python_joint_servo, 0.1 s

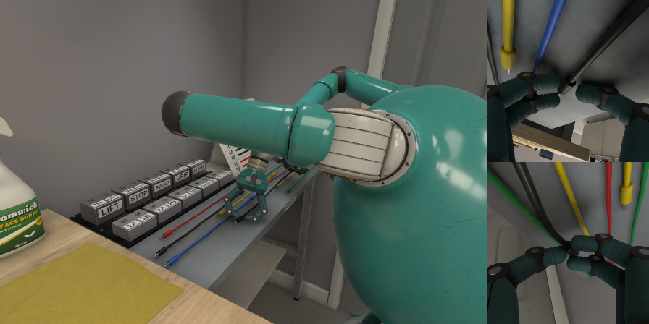R joints 117 50 -103 121 -97 92 -76, 420 -186 895, 18 -48 -86, 96 -10 26, 1, tips 0 -10 129, 12 11 131, -12 6 130. L joints 105 46 -95 117 -88 98 -46, 356 172 855, -10 49 -87, -78 -58 -24, 15, tips 0 17 129, 12 -16 130, -12 -15 130. Torso joints 441. Base. Camera -106 659 1262, 65 -69 -33, -72 -69 3
right.servo_j([2.043, 0.870, -1.798, 2.104, -1.686, 1.612, -1.327])
right.gripper.move(0.001)
right.move_thumb(0.000, -0.010, 0.129)
right.move_index(0.012, 0.011, 0.131)
right.move_middle(-0.012, 0.006, 0.130)
left.servo_j([1.838, 0.799, -1.662, 2.043, -1.531, 1.711, -0.810])
left.gripper.move(0.015)
left.move_thumb(0.000, 0.017, 0.129)
left.move_index(0.012, -0.016, 0.130)
left.move_middle(-0.012, -0.015, 0.130)
torso.move(0.441)
base.move(0.000, 0.000, 0.000)

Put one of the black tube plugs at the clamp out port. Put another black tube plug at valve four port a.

right.servo_j([2.044, 0.870, -1.797, 2.102, -1.685, 1.612, -1.329])
right.gripper.move(0.000)
right.move_thumb(0.000, 0.001, 0.121)
right.move_index(0.012, -0.008, 0.115)
right.move_middle(-0.012, 0.011, 0.133)
left.servo_j([1.835, 0.796, -1.666, 2.038, -1.538, 1.709, -0.807])
left.gripper.move(0.006)
left.move_thumb(0.000, 0.012, 0.130)
left.move_index(0.012, -0.011, 0.130)
left.move_middle(-0.012, -0.010, 0.130)
